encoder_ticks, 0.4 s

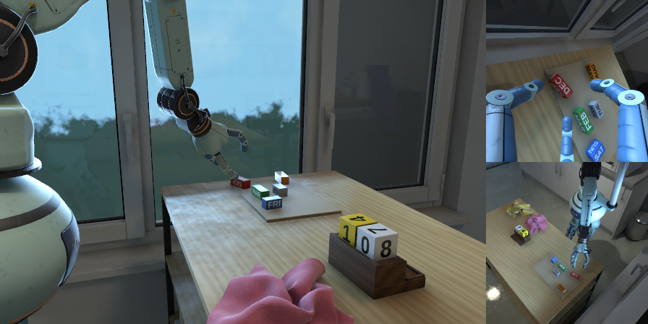R joints -34 42 121 13 -35 70, 472 320 89, 63 34 -70, 58 -80 14, 81, tips 0 -49 146, 42 24 146, -42 24 147. Torso joints 285. Base. Camera 98 -677 352, 37 90 -24, 93 -38 0
1659,2523,3421,2192,1649,2841,81,0,-49,146,42,24,146,-42,24,147,285,0,0,2048

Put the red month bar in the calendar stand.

1622,2580,3437,2257,1451,2784,82,0,-49,146,42,24,146,-43,24,146,285,0,0,2048
